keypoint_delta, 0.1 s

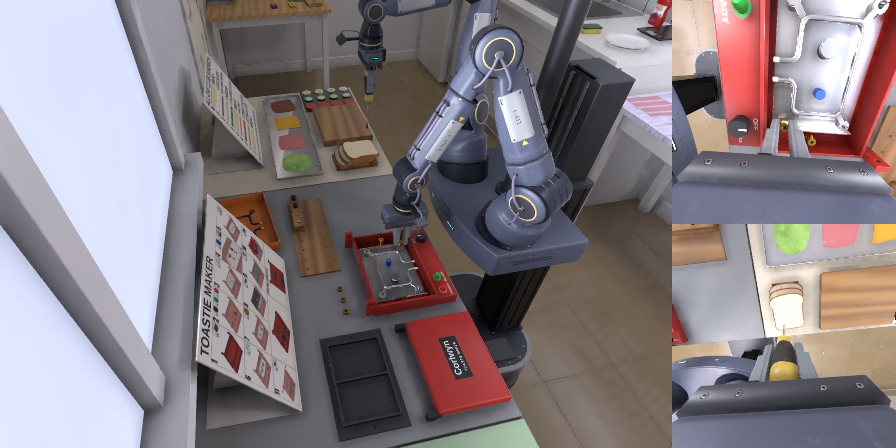R 96 581 1238, 0 100 0, -20 0 98, 29. L 171 822 804, 0 100 0, -98 0 -20, 13. Base. Camera 1691, -1 69 73, 100 1 0

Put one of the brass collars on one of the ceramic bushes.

R500500500494499528506499472 L501500499513501502488501497 B500500500
